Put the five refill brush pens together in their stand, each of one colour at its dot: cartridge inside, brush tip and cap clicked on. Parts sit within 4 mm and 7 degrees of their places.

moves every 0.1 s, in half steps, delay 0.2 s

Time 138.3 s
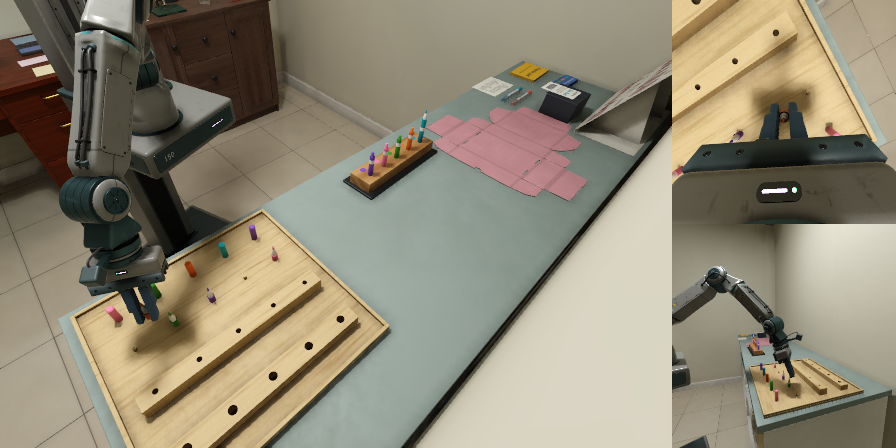C547 R417647324513595471404505474013e413535417

R580482582500482500500e518472559
R581482583500480500500e516472559
R582484585501478499500e516474556
R579488585503478500500e513478553
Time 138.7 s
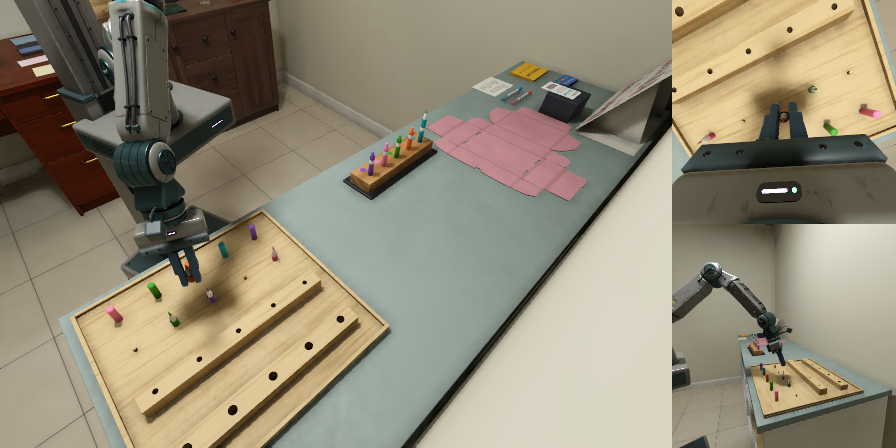C547 R434643341516595473408504462013e418528430

R578492583501476501500e510482550
R580492582500476500500e510486547
R581492583500476500500
R582490582500474500500
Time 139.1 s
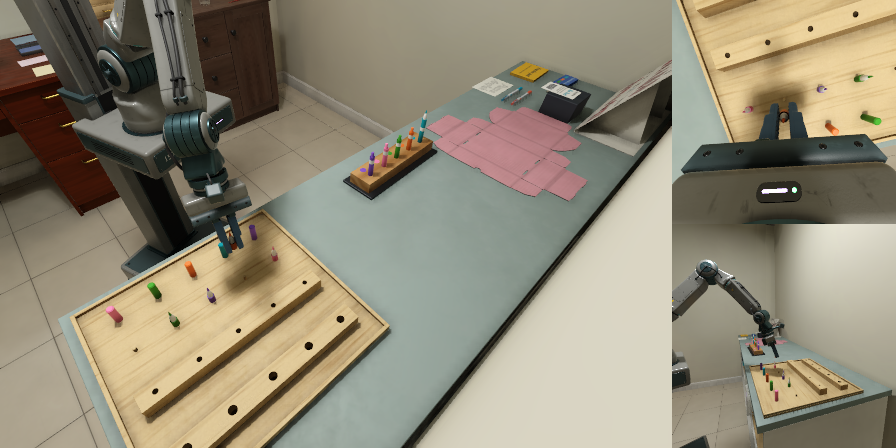C547 R453641360520595477416505445013e421525441

R581494583500474500500
R579496585501474499500
R580492582501474499500
R581488580500474500500
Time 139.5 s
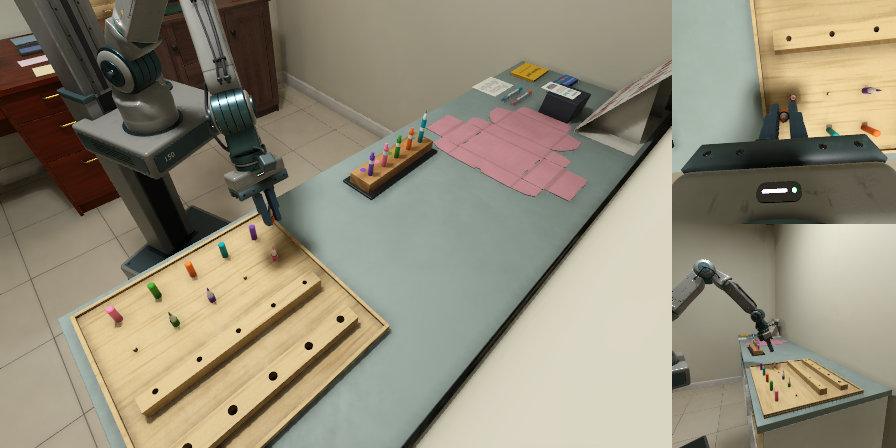C547 R471639377524595481428505431013e423523450

R581488580500474500500
R581490580500474500500
R577490582501474499500e518508538
R577488587501474499500e519508539
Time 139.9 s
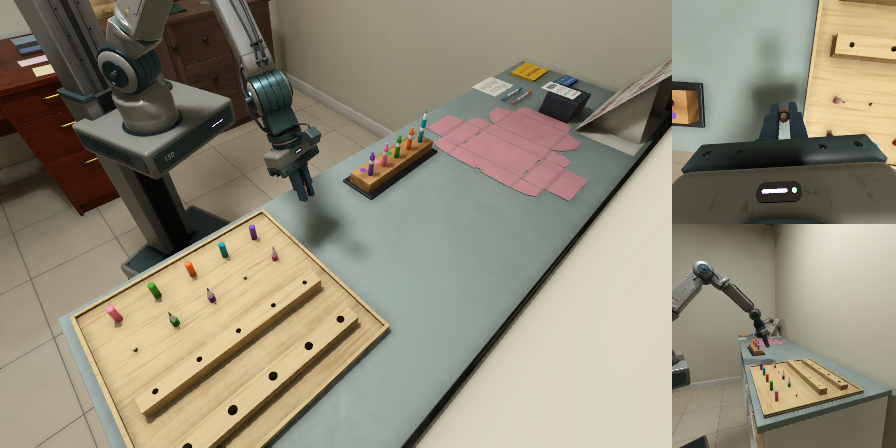C547 R489637393527595486443504418013e426524457

R578488589500474500500
R577490584500474500500
R575490583500476500500
R574488581500478500500
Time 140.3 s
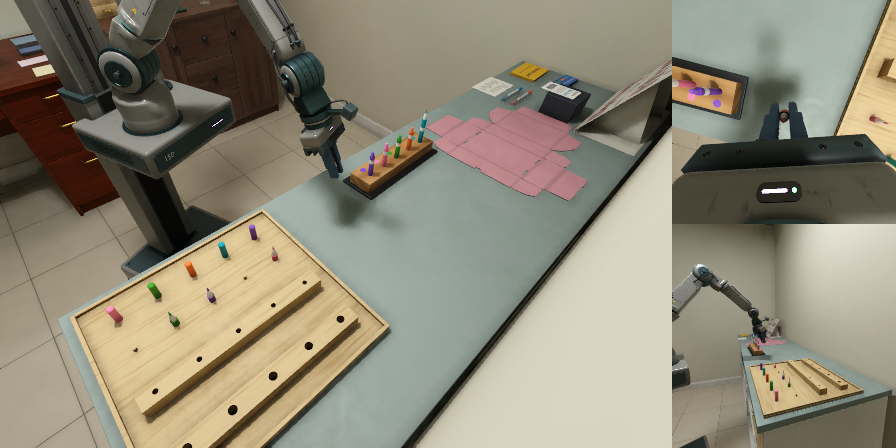C547 R504635409529595491457505410013e431526465

R575488583500478500500
R578488583500478497500
R580488582501480499500
R581486580500482500500
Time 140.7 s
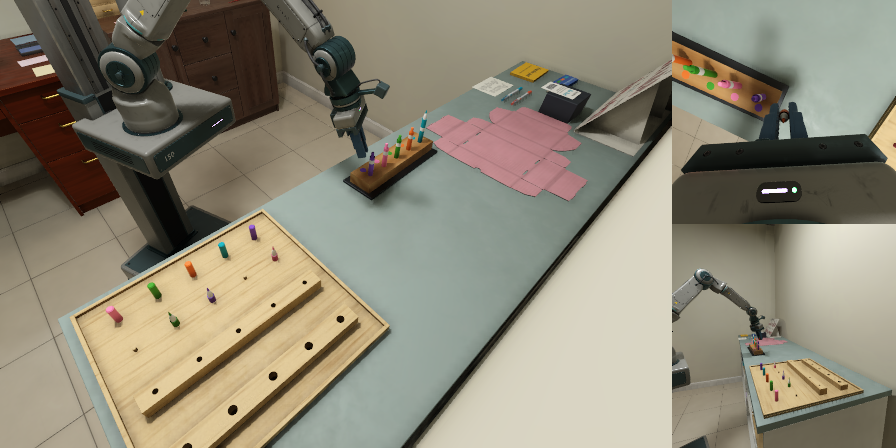C547 R521632426530595496473505404013e436530471

R581488583500482500500
R578492586499484499500
R578494586501488499500e539554534
R575500583501490499500e541562533
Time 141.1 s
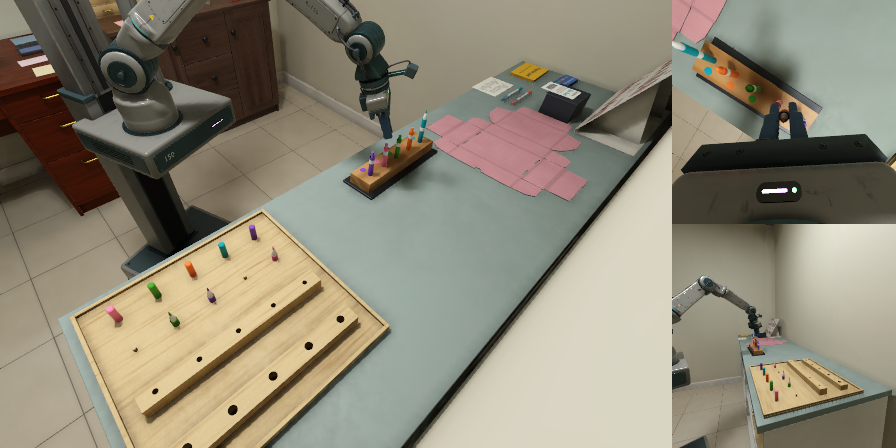C547 R541630446530595500487504401013e443539476

R566510573e538562525
R552518558
R531522534
R513524515
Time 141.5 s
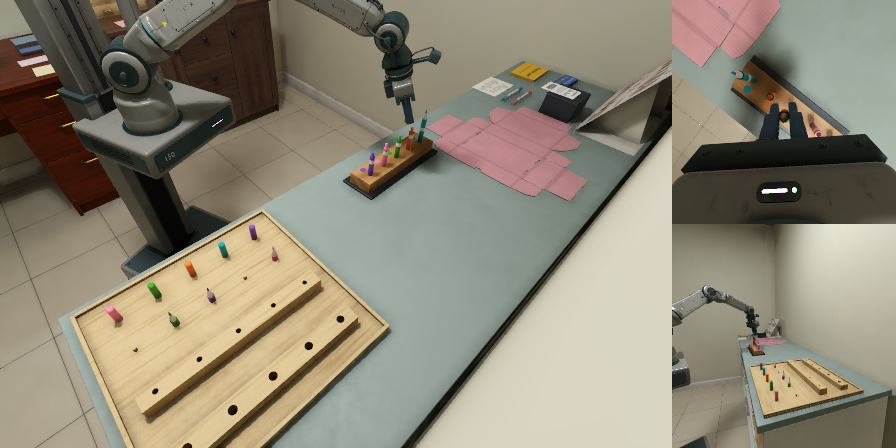C547 R554631460530595502492505400013e451552482

R504514504
hold
R500502500
hold
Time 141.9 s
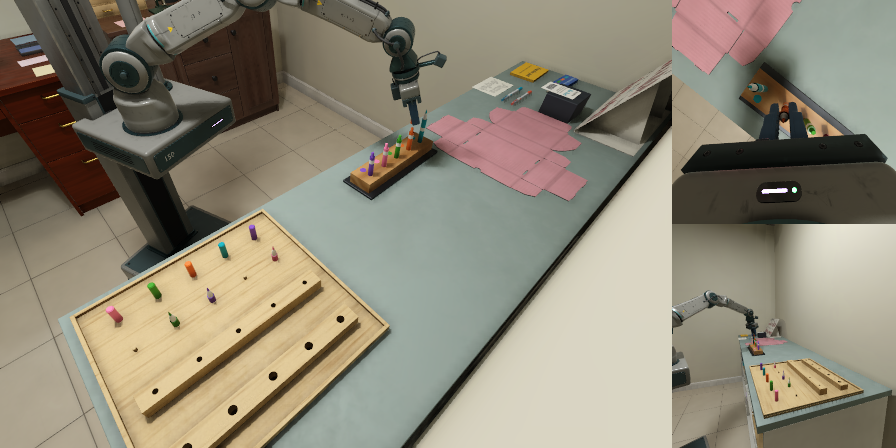C547 R557635463531595502492505400013e453555483

hold
hold
R500510497
R502522496
R502526496
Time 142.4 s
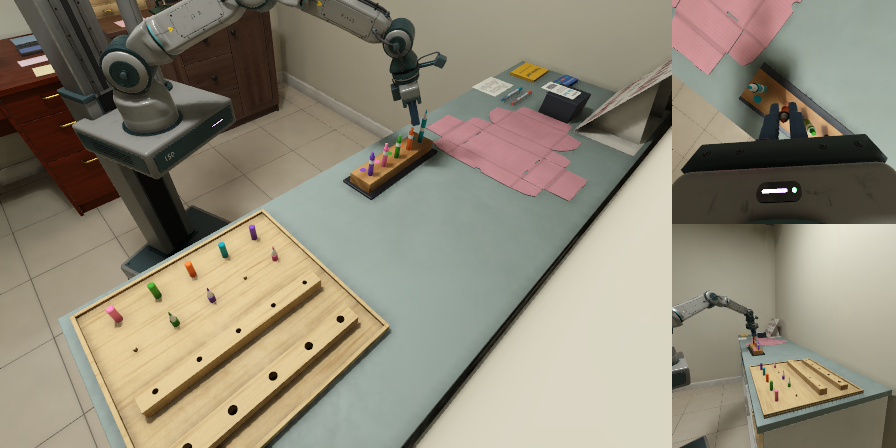C547 R557635463531595502492505400013e453555483

R500518500
R500508500
hold
hold
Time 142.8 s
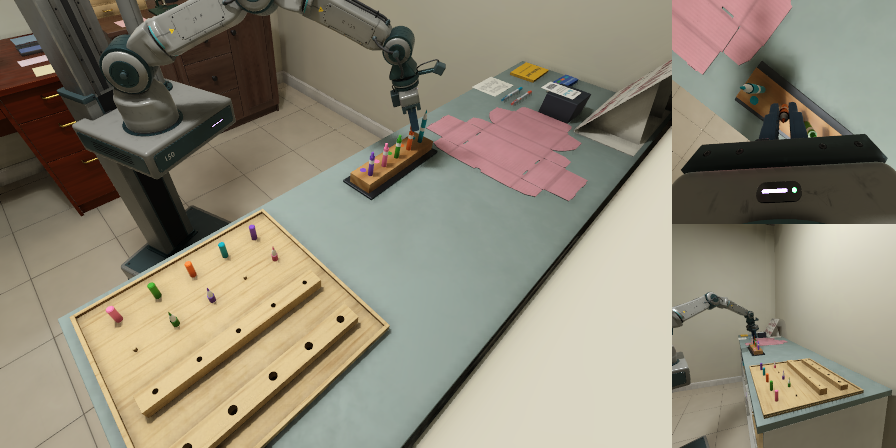C547 R558639463531595502492505400013e454557482

hold
R500506500
R500514500
R500518500
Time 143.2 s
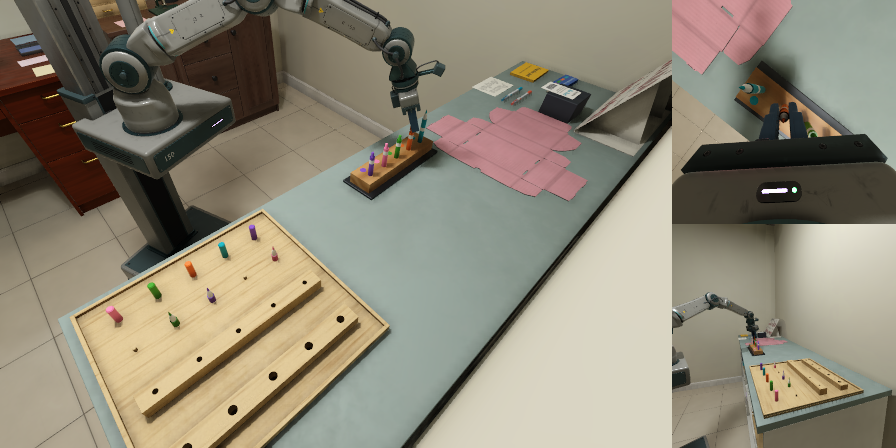C547 R558640463531595502492505400013e454557482

R499514499
R499512499
hold
R499502499
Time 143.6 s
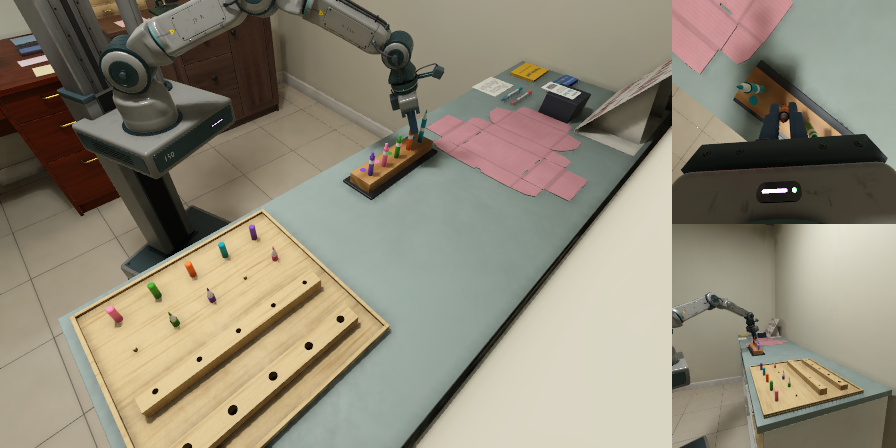C547 R558641463531595503492505400013e454558482

R499496499
R501494499
hold
hold
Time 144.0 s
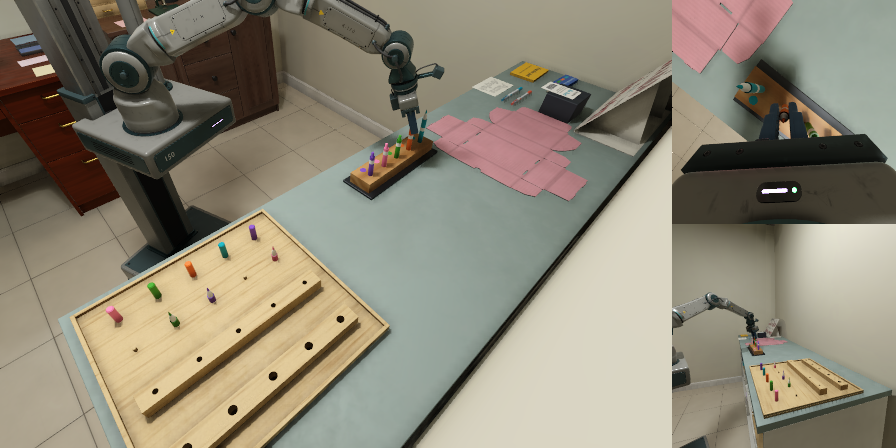C547 R558641463531595502492505400013e454557482

hold
R500502500
R501504499
R501504499
R501502499500500500516
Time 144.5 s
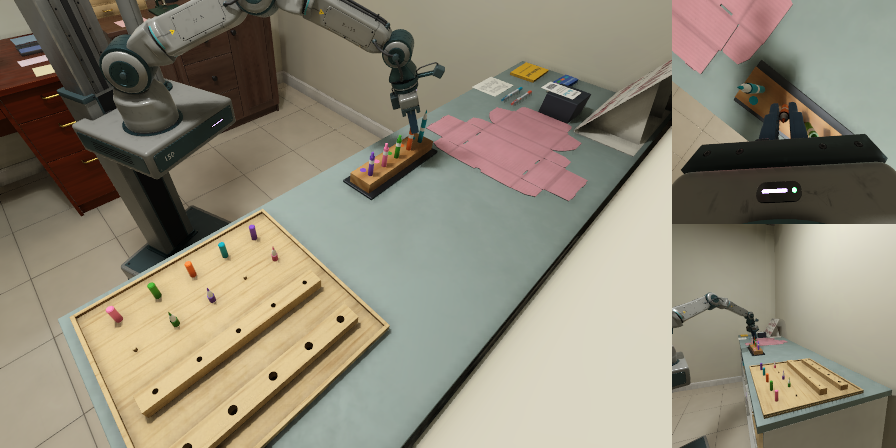C547 R558641463531595502492505400013e454558482

hold
hold
hold
hold
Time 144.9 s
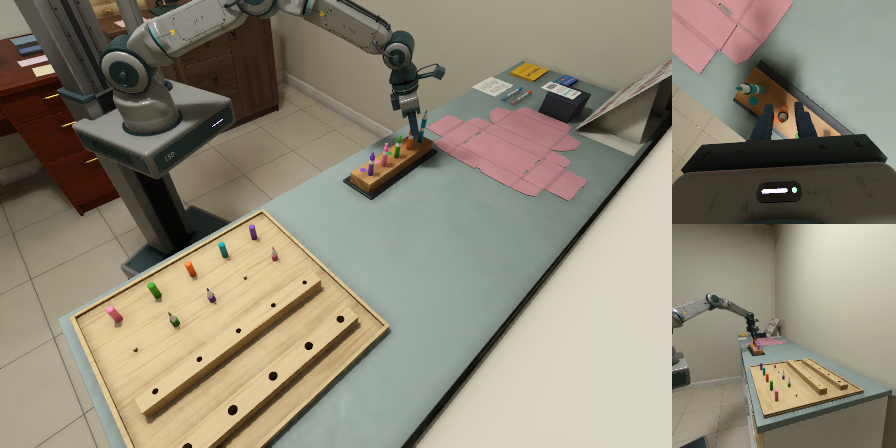C547 R558642463530595503492505400029e454558482

hold
R499476501
R499452501
R499436501
R494438497
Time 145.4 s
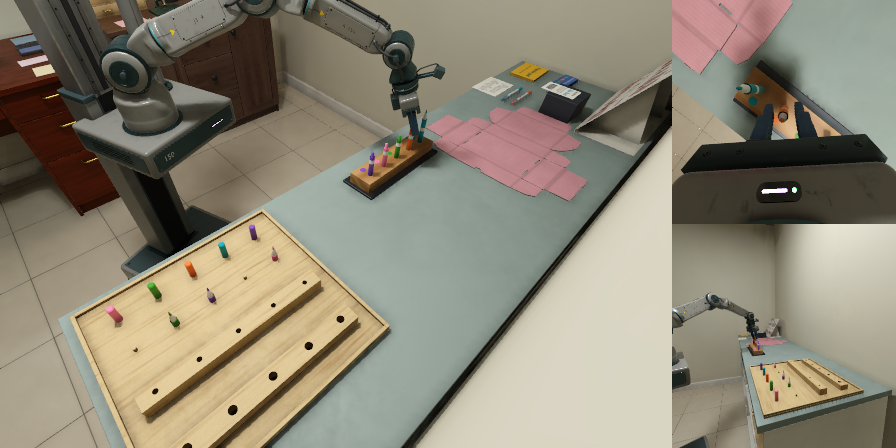C547 R558637463531595502492505400029e453556482

R480456481
R461474460500502500500
R442490434500508500500
R432500416500512500500
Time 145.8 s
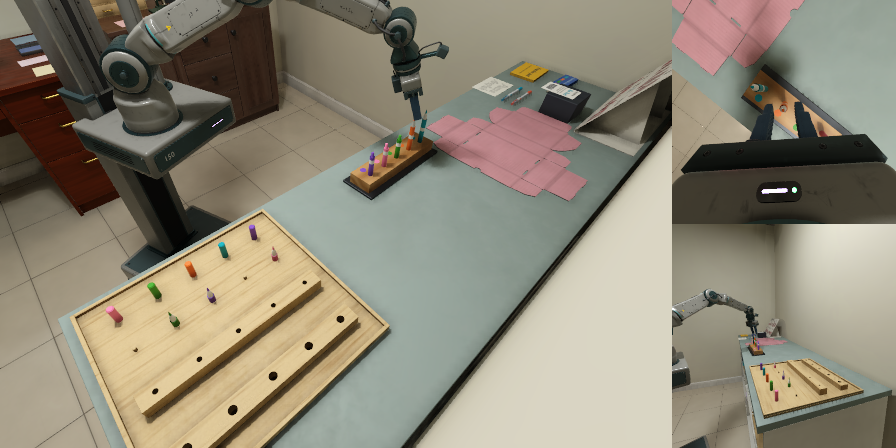C547 R555628460531595502492505400029e449548481

R425506411499514501500e464450481
R425508414499516501500e467456484
R423508418500518500500e465458483
R422508420500520500500e467460479
